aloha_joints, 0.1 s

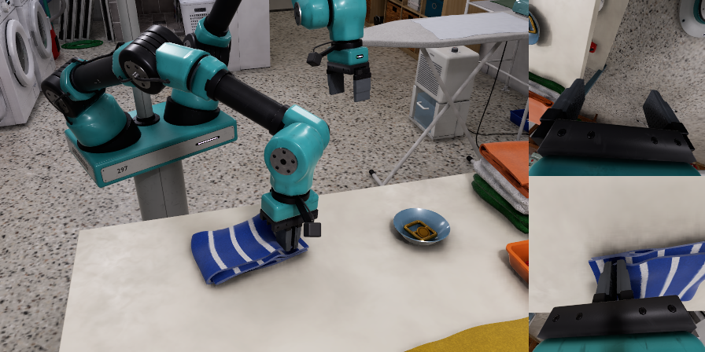R joints -17 68 49 -24 72 32, 813 -70 913, 0 -7 -100, -10 -99 7, 6. L joints -9 24 103 -27 48 -75, 622 262 1067, 19 -3 -98, -97 17 -19, 92. Camera 1377 -511 1513, -69 48 -54, 58 81 -2
[-0.162, 0.412, 1.802, -0.463, 0.840, -1.317, 0.98, -0.296, 1.180, 0.863, -0.422, 1.256, 0.562, 0.06]

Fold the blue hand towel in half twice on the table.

[-0.162, 0.412, 1.802, -0.463, 0.840, -1.317, 0.98, -0.294, 1.183, 0.868, -0.422, 1.252, 0.564, 0.06]
